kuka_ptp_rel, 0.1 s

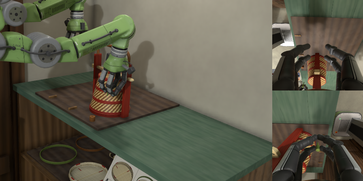R joints 6 -11 78 40 138 139 -59, 520 -200 951, 0 18 -98, -100 -5 0, 0, tips 18 -6 146, 18 5 146, -18 12 146, -18 -12 146. L joints -2 22 60 28 60 -142 -122, 617 163 1014, 0 -7 -100, 100 0 0, 40, tips 19 28 147, 18 -28 147, -18 -28 147, -18 28 147. Torso joints 753. Base. Camera -326 -1183 1405, 67 67 -33, 72 -68 8

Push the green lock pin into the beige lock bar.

R: PTP_REL {A1 0.86, A2 3.73, A3 0.40, A4 -3.06, A5 -1.51, A6 1.98, A7 -1.50}
L: GRIP(40.0)
